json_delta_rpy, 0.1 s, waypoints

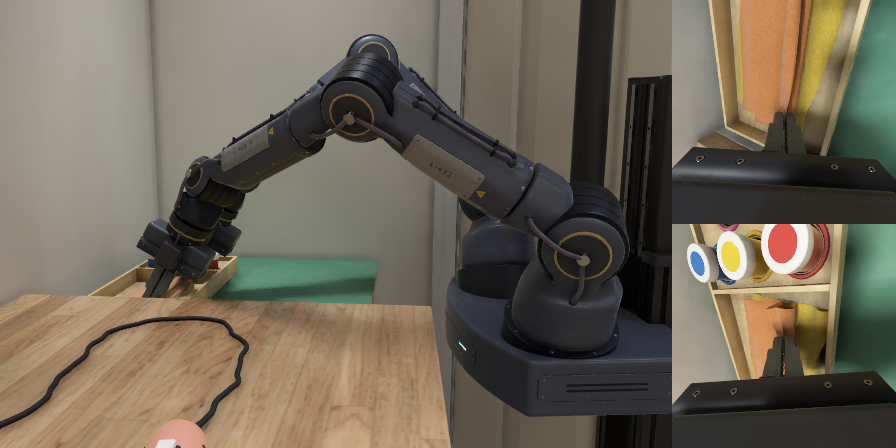R 649 -200 44, 49 -8 -87, -86 14 -49, 2. L 677 -30 43, 49 -8 -87, -85 15 -50, 3. Base. Camera 434 1077 362, -5 -98 -17, -100 5 0

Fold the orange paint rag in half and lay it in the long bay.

{"right": {"position": {"x": -7.6, "y": 1.5, "z": -8.7}, "rotation": {"roll": 0.1, "pitch": 1.4, "yaw": 0.1}, "grip": 0.15}, "left": {"position": {"x": -7.0, "y": 1.8, "z": -8.0}, "rotation": {"roll": 0.0, "pitch": 1.6, "yaw": 0.1}, "grip": 0.14}, "base": {"forward": 0.1, "left": 0.0, "turn_left": 0.0}}
